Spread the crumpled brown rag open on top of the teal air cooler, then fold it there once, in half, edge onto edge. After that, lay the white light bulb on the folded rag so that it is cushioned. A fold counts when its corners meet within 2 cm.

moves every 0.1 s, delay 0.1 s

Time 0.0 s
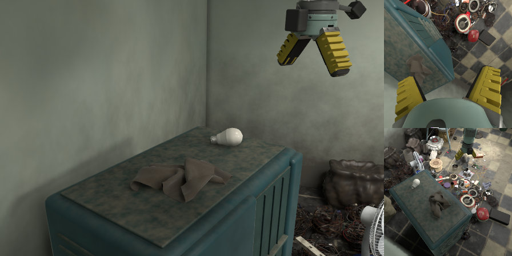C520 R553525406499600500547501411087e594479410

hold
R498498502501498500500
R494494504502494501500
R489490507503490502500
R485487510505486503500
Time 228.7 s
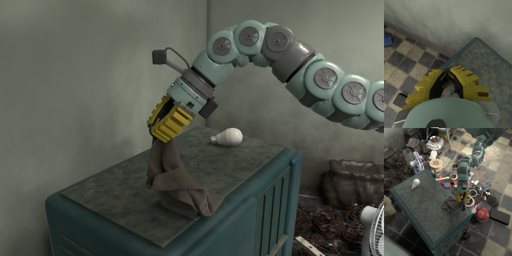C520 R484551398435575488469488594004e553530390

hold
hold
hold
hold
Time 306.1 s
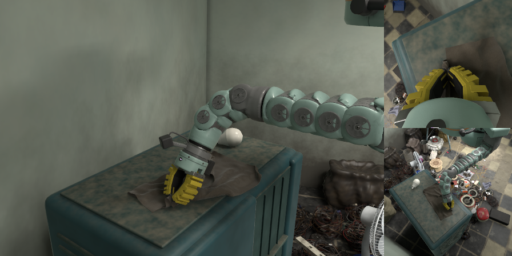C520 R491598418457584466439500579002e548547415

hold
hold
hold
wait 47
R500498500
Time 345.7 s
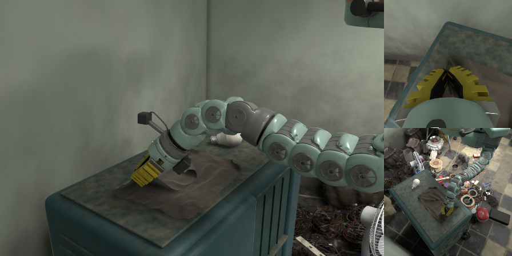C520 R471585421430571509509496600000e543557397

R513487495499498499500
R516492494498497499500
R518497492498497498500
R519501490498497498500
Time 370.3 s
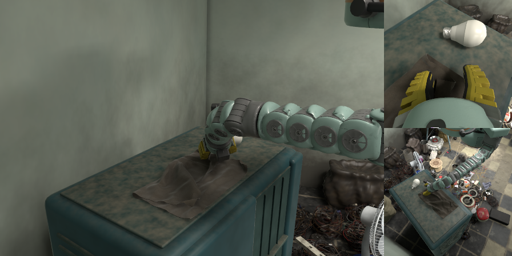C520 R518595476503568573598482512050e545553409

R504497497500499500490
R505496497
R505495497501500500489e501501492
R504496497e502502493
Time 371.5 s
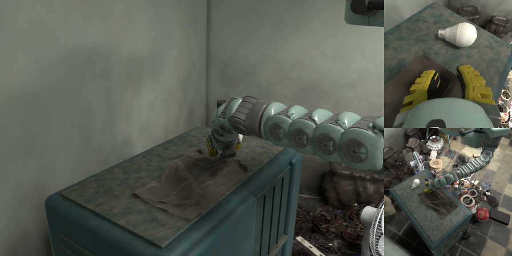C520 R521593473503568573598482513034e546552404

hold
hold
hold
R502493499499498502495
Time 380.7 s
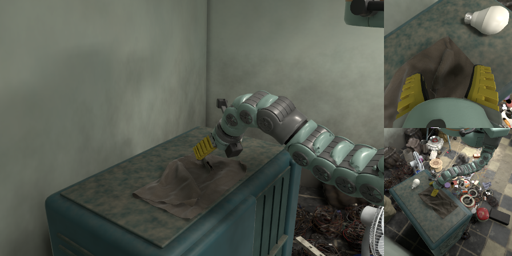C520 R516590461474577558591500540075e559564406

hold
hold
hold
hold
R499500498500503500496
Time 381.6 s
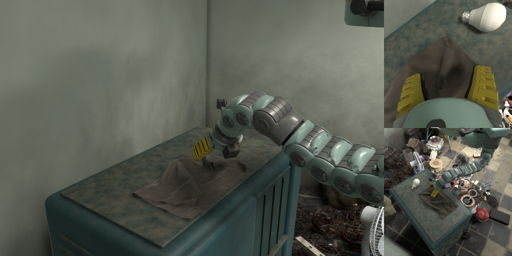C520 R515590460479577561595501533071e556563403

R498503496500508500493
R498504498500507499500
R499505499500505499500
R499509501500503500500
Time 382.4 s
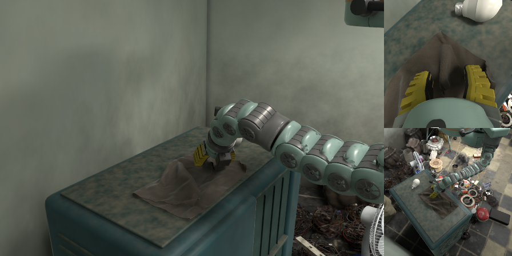C520 R514595460487577563598500521056e551562400

R504503501500500500490
R503501500
R503501500500500500489
R503501500
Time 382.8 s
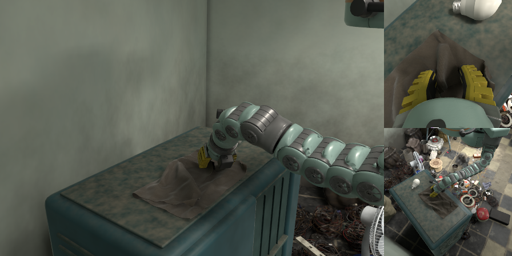C520 R515597460487577563598500521044e553564401

R503501501500500500489
R503501500
R503501500
hold
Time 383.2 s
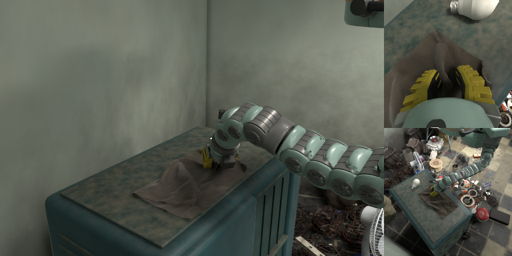C520 R517597460487577563598500520030e554565401

hold
hold
R499501501500500501495
R498501501500501501491
R497500501
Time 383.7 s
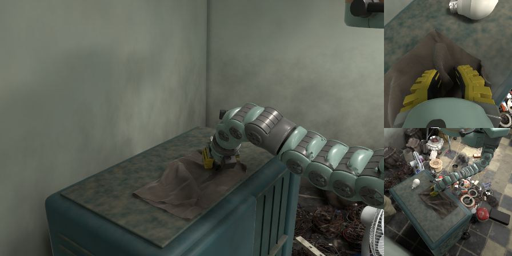C520 R517597461487577563598500521030e555566401

R496499501500500500487
R497499502
R497500501500501501500
R499503501
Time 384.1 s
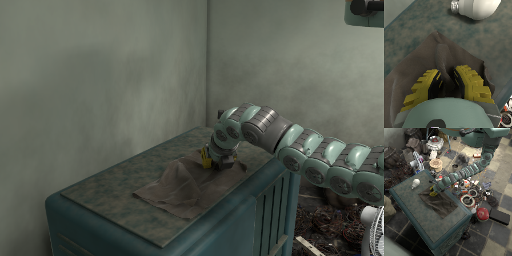C520 R516598461487577563598501520021e553564401

R500505500
R501504500
hold
hold
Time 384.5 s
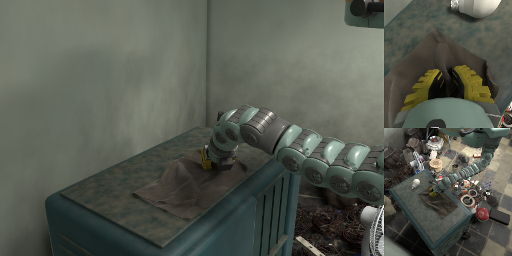C520 R515599461487577563598501519019e553565401

hold
R500501500500500500504
hold
R499501500500500500510
R497501500
R496501500500500500515
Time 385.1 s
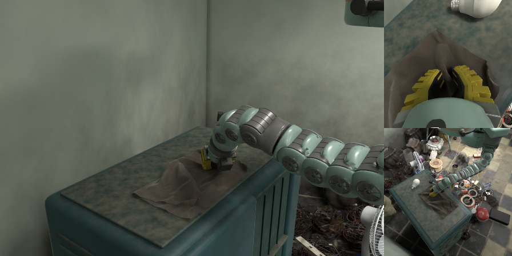C520 R515599461487577563598501519022e552565401

R497501500
R498501500500501500505
R497502500
R497502500500500500497
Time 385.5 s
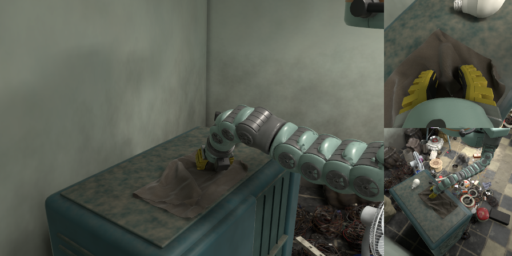C520 R513599461487577563598501518042e550562400

R497502499
R497502499
hold
hold
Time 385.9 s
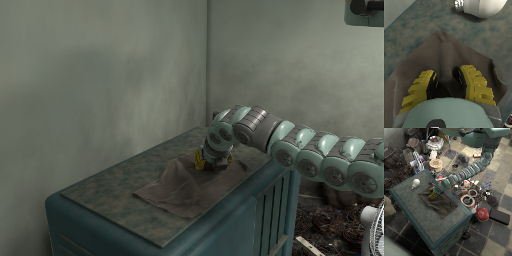C520 R512599461488577563598501518041e549562400

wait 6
R499502499499500502500
R499501500499501503490
R500501500499501504490
R500501499499501504490
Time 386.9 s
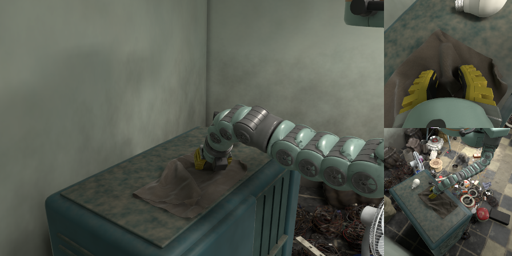C520 R512599462487577563598503517041e549562400

R501501499
R502501499500500501486
R504501500500500501500
R505501500499501502484
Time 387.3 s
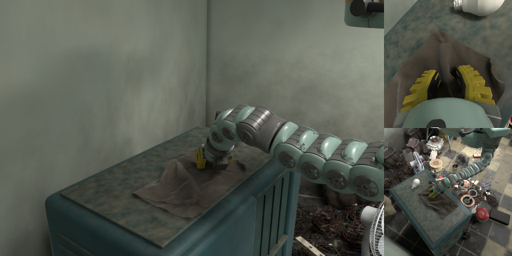C520 R513599461485577563598506517031e551563400

R504501500
R503500500500500502500
R504501500499500502500
R505501501
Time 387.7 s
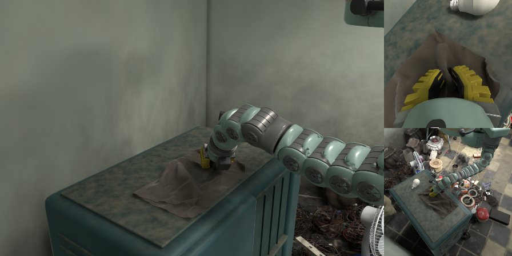C520 R515598461483577562598509516017e554565402

hold
hold
hold
R502500500500500500491
R503499500501500500491
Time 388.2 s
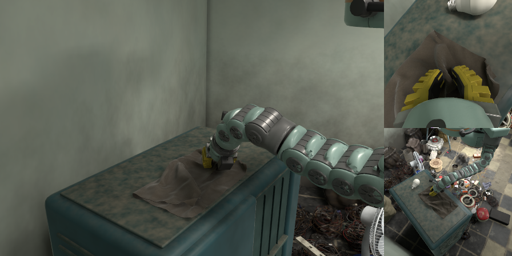C520 R516598462483577562598509515017e555566402

R502499500501499499491
R500499500
R500499500500500500500
R500500500500500500494
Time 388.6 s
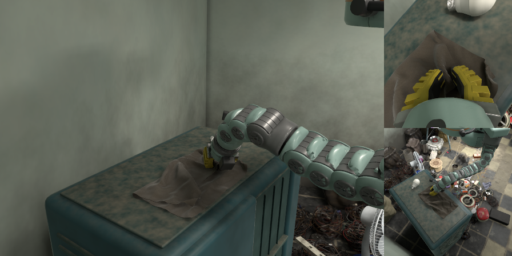C520 R516598462483577562598509516013e556566402

hold
hold
hold
hold
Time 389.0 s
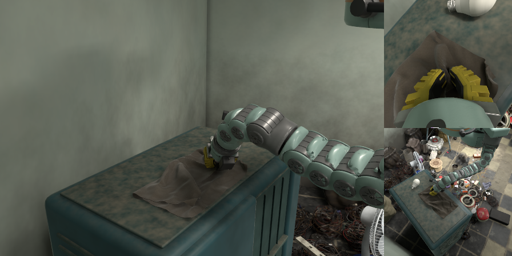C520 R516598462483577562598509516007e556566402

hold
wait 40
R500498501
R500491502502499499500
R499483503504498498500
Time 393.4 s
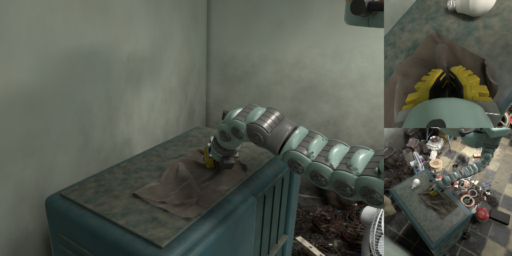C520 R516598462483577562598509516005e556566402

R498479504504497497500
R498477505504497497500
R497475508505496498500
R496472511505496499500
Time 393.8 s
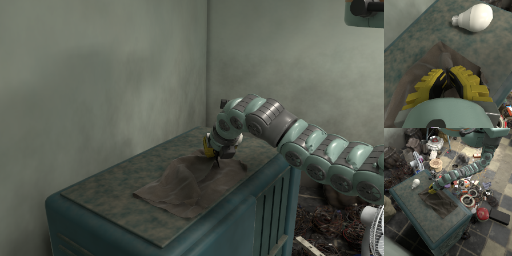C520 R516588464483573566598503521005e554560402

R495471512504496500500
R495471511504495500500
R496473510504496500500
R498478509504497499500
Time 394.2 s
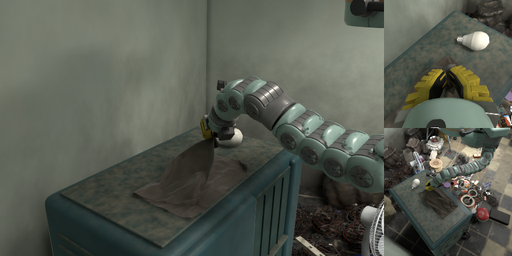C520 R514577468479569569596502527005e552554403

R498487506
R499496502501499500500
hold
hold
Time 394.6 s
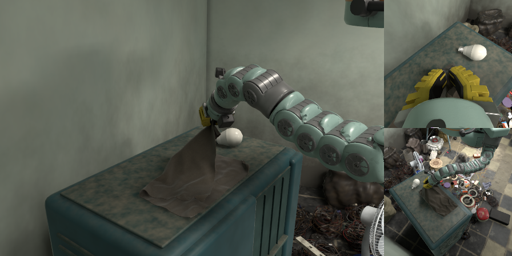C520 R513571471478567571595500530005e551550404

hold
hold
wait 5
R507498497499499500500
R514495494
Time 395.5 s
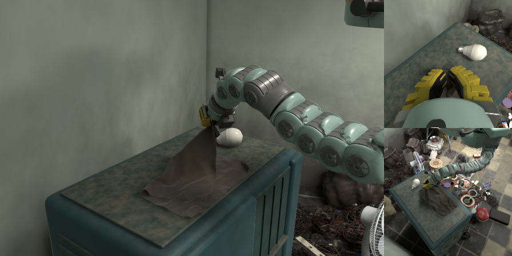C520 R513571470477567571595500531005e552551405

R517498493500497500500
R515503493500496500500
R516508495499495499500
R515512495498494499500
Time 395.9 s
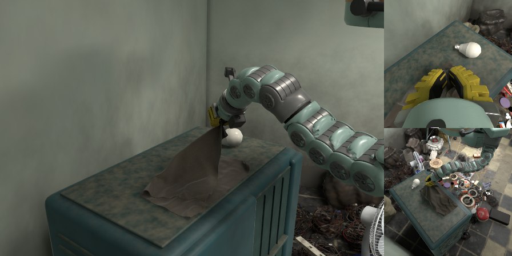C520 R520571467474567570594500535005e562557408

R515515495498494499500
R514516496498494499500
R513518497497494499500
R511518497497494499500
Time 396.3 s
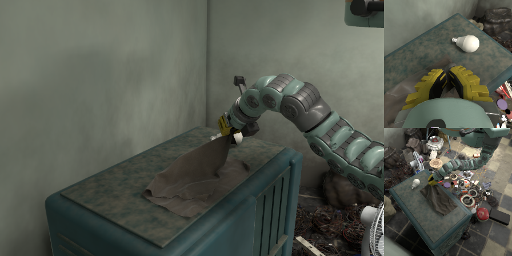C520 R526577465469569566590499543005e574563413

R511518497497495499500
R509515497497495499500
R505510498
hold
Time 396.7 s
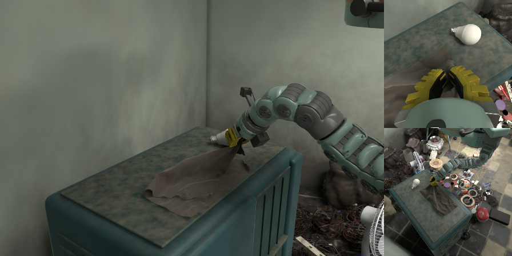C520 R530583464466571561587500549005e580566415

R500500500
hold
hold
hold
hold
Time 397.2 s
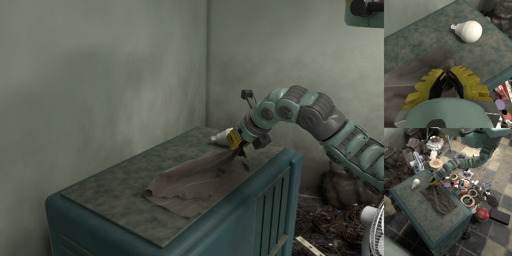C520 R531584464465572560587500550005e581567415

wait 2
R501501501499498499500
R501502501499496499500
R501503502500496500500
R501504501500495500500
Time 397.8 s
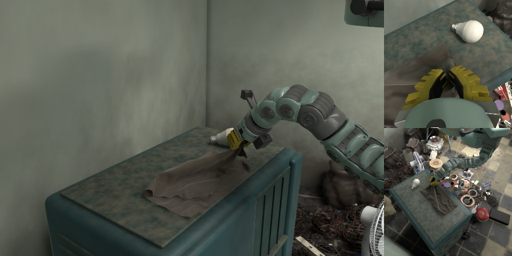C520 R531585464464573559585500553005e581566415

R502503501499495500500
R502502502499495500500
R501502502499495500500
R501503502499496499500
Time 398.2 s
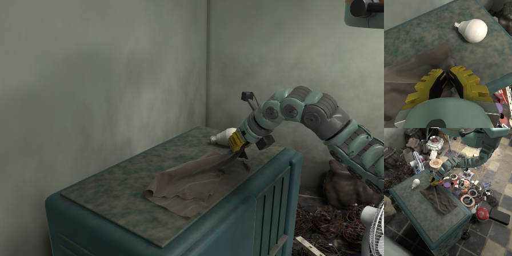C520 R532586465459573554580500560005e584567417

R501503501500496499500
R501503501500495500500
R502504501499495500500
R502504502499496499500
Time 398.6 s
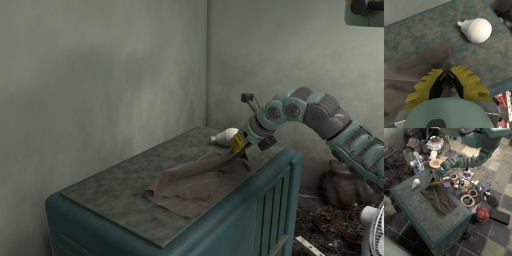C520 R532588466456574551576500565005e586568418

R501506501499497499500
R500508500499499499500
R500509499499500499500
R498509498499500499500
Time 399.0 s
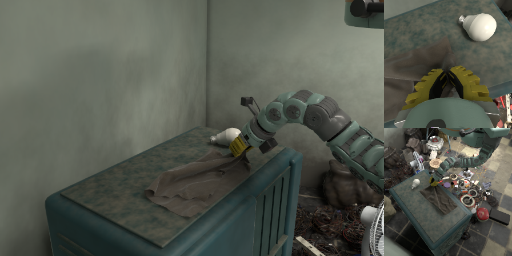C520 R532590466456575549574500567005e586569419

R497508497499500499500
R497507496499500499500
hold
R500502500
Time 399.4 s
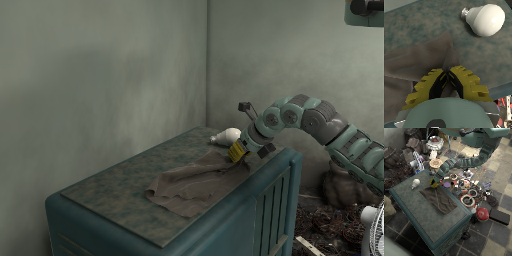C520 R531594465457577548574500567005e585570418

hold
hold
hold
hold
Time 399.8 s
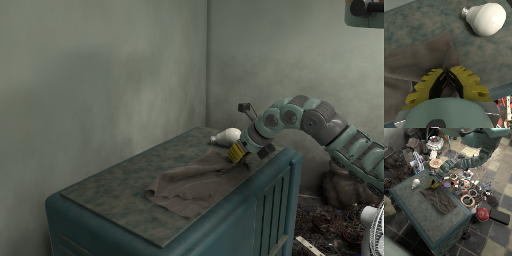C520 R531594465457577548574500567005e585571418

hold
R500500500500500500516
hold
hold
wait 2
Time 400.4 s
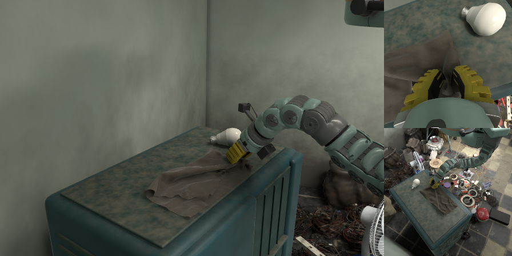C520 R531594465457577548574500567023e585571418

hold
R500498500500501500500
R499492499501502501500
R498487499502503502500
R497485499502504502500
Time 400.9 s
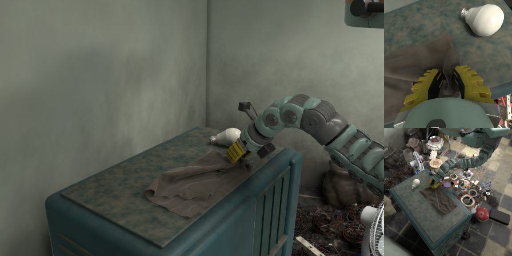C520 R531593465457576549575500566023e584570417

R496484498502504502505
R492483494503503502500
R489482491503503502515
R485479487502502502500
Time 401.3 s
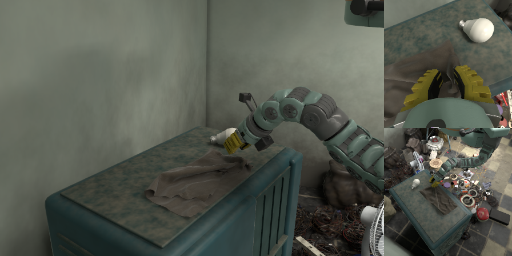C520 R529586463458573554579500561023e583567417

R483478485502502501515
R485481487502502501500
R489486491
R494493495
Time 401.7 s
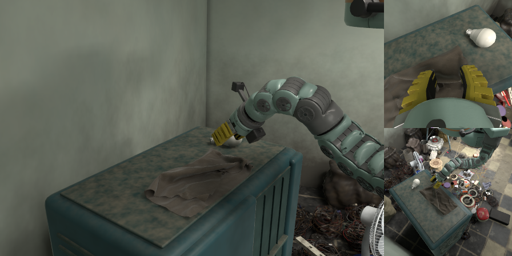C520 R523577458458570558581500559045e576563413

R498498498
hold
hold
hold
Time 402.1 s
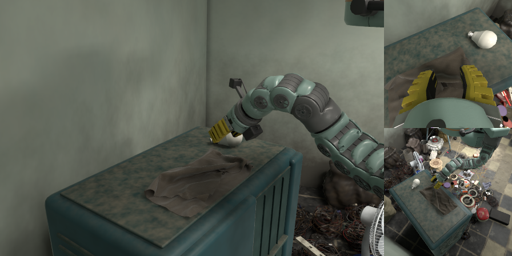C520 R521575456458570558581500559045e575562413

R500500499495507506500
R499499497490515512500
R499499496484522519500
R499500495479528524500
